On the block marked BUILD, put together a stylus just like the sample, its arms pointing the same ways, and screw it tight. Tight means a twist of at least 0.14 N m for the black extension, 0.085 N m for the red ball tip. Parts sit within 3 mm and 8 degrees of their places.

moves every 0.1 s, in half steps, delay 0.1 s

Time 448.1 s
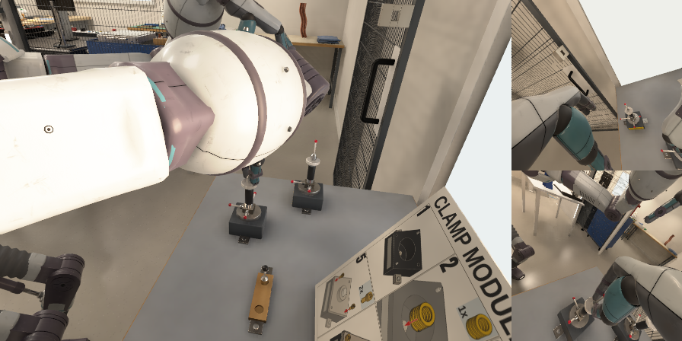C531 R501590386499600499471500596000t517544653i524571654m509556579e450523270 L505544430500600500403500476119t521514652i530370654m506370654e431560501

R499498499503564497500
R496498499
R496496499501508499500t509516495
hold
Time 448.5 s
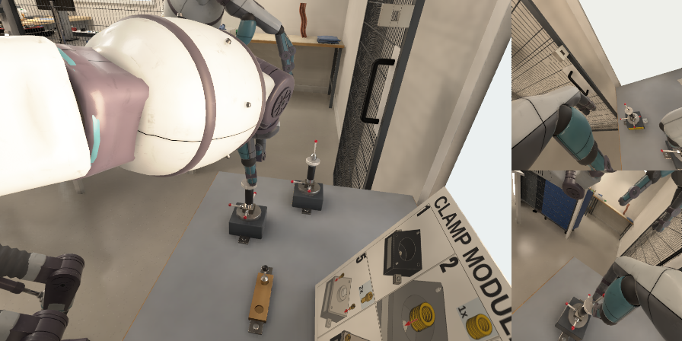C531 R501590385500600500514500599000t516545653i524571654m509556579e443517264 L505544430500600500403500476119t521514652i530370654m506370654e431560501

Rt511516495
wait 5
Rt512516495
hold
hold
hold
hold
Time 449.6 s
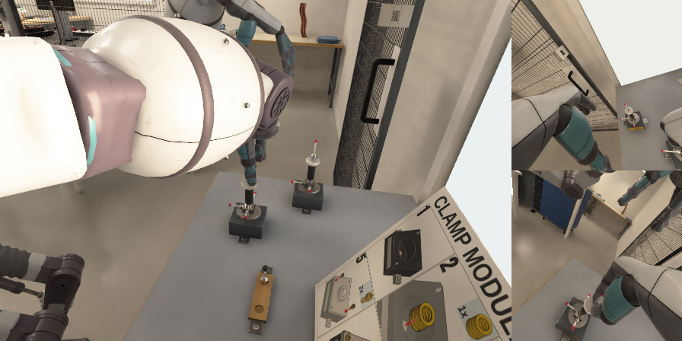C531 R501590385500600501514499599000t518545653i524571654m509556579e443517263 L505544430500600500403500476119t521514652i530370654m506370654e431560501

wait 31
R497498500500504500500t513519494i502484495
R496498499500512500500t514521493i503482494
R494498500500516500500i503482493
R492498500500518500500
R492498500500520500500i503481493
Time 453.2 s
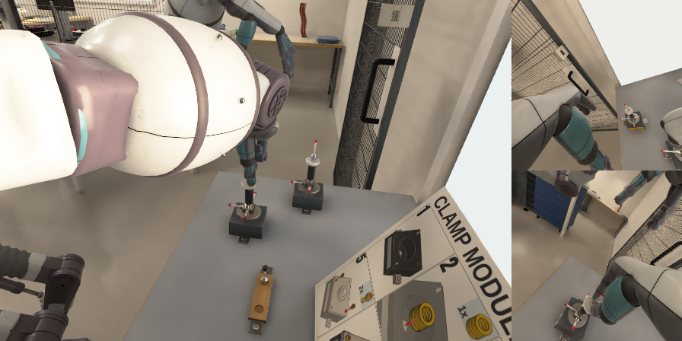C531 R501590385500600501521499598000t519545653i524571655m509556579e442516263 L505544430500600500403500476119t521514652i530370654m506370654e431560501

R492498500497520500500i503482493
R490498502497520500500
R489498503500520500500
R490498502500522500500
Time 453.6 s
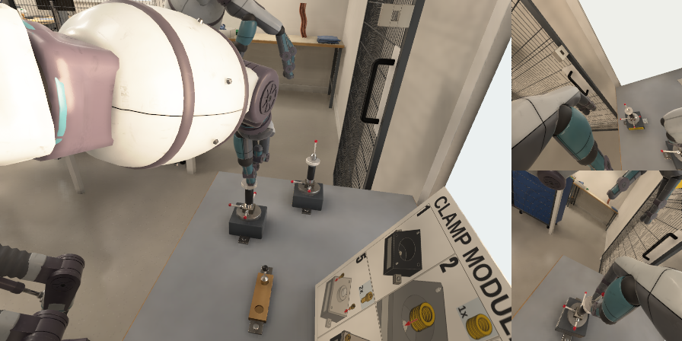C531 R502590385500600500534500594000t519546653i524571655m509556579e440511263 L505544430500600500403500476119t521514652i530370654m506370654e431560501

R490498502499522501500
R490498502497516500500
hold
hold
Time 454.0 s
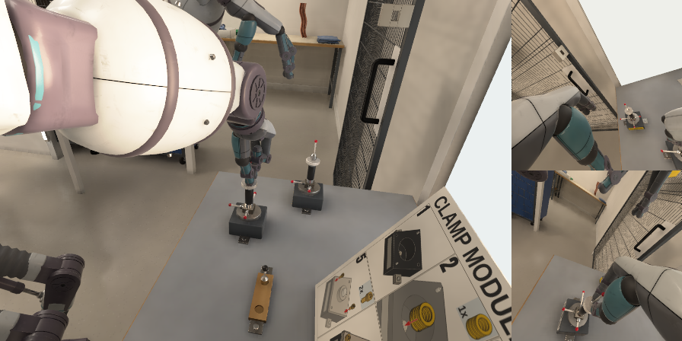C531 R501590385500600501547500588000t519546653i524571655m509556579e438506264 L505544430500600500403500476119t521514652i530370654m506370654e431560501

R492498503500498500500
hold
hold
hold
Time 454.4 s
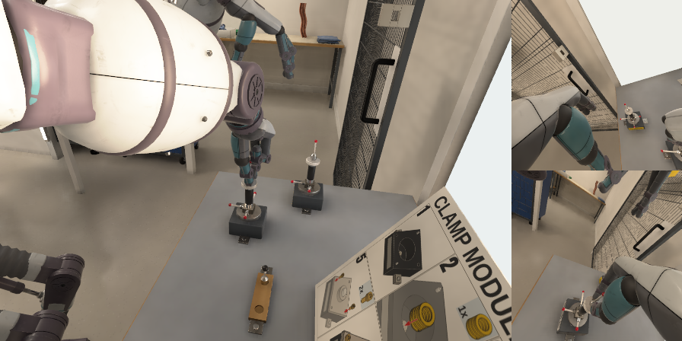C531 R501590385500600501547499588000t520546653i524572655m509556579e438506264 L505544430500600500403500476119t521514652i530370654m506370654e431560501

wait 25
R497498500500500500500
hold
hold
R494498503
Rt509517494i502484494
Rt504507498i501493498
Rt500499500i500501500
